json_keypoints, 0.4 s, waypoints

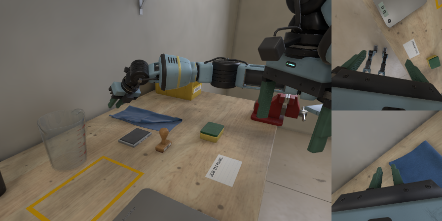R 707 -651 67, 46 -47 -75, -87 -42 -27, 26. L 428 -59 238, 0 0 -100, 0 -100 0, 110. Camera 718 202 403, -24 -88 -40, -97 26 2
{"right": {"points": [651.1, -594.6, 157.0, 726.4, -641.4, 72.9, 686.7, -660.7, 60.6]}, "left": {"points": [428.0, -58.7, 358.1, 428.2, -124.2, 238.3, 428.2, 5.8, 237.8]}}

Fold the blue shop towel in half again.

{"right": {"points": [620.4, -604.3, 187.8, 681.1, -646.9, 89.9, 631.9, -648.9, 74.0]}, "left": {"points": [428.3, -59.1, 357.9, 428.4, -124.6, 238.2, 428.4, 5.4, 237.7]}}
